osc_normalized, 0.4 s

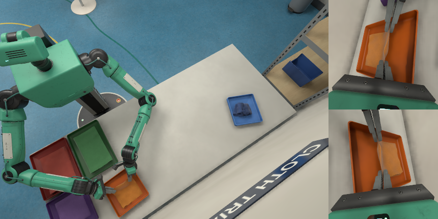R 734 -75 828, 48 50 -72, 81 5 58, 4. L 727 41 829, 55 -44 -71, -81 -5 -59, 3. Base. Camera 834 250 2015, -31 17 -94, 53 85 -1

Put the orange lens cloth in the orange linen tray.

[-0.129, -0.013, -0.059, 0.000, 0.000, 0.000, 0.95, -0.130, -0.008, -0.053, 0.000, 0.000, 0.000, 1.00, 0.000, 0.000, 0.000]
